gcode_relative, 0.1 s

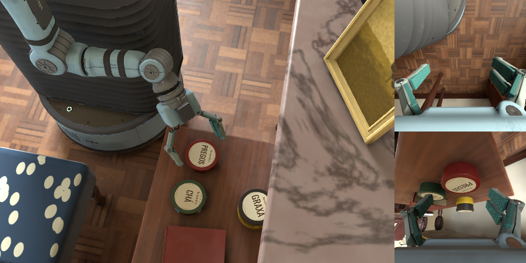R 410 -348 529, 50 -47 -73, 68 73 0, 110. L 266 212 532, 0 0 -100, 0 100 0, 120. Camera 511 -711 1470, -12 39 -91, 98 21 -3

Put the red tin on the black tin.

T1 G91 G1 X0.5 Y0.3 Z-8.5 A0.1 B0.1 C-0.1 S109.7
